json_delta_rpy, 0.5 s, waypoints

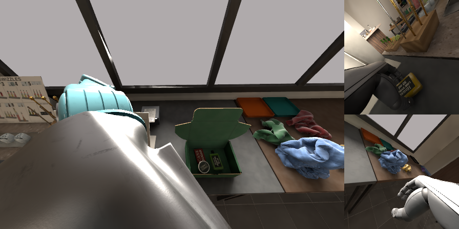R 422 -256 997, 9 0 -100, 100 -1 9, 32, tips 15 23 124, 21 70 125, 4 70 125. L -41 708 867, 0 0 -100, 86 52 0, 48, tips 15 -15 124, 21 -77 125, 4 -78 125. Base. Head 57 49. Camera 75 66 1483, 36 55 -75, 84 -54 0

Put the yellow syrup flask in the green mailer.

{"right": {"position": {"x": 0.0, "y": -0.1, "z": 0.0}, "thumb": {"thumb_x": -0.1, "thumb_y": -0.4, "thumb_z": 0.8}, "index": {"index_x": -0.3, "index_y": -0.8, "index_z": 0.1}, "middle": {"middle_x": -0.2, "middle_y": -0.2, "middle_z": 0.4}}, "left": {"position": {"x": 11.1, "y": -3.9, "z": 27.9}, "rotation": {"roll": 0.1, "pitch": 0.0, "yaw": 0.6}, "grip": 0.34, "thumb": {"thumb_x": 0.8, "thumb_y": -13.6, "thumb_z": -1.7}, "index": {"index_x": 0.0, "index_y": 9.0, "index_z": -0.8}, "middle": {"middle_x": 0.1, "middle_y": 4.3, "middle_z": -0.7}}}
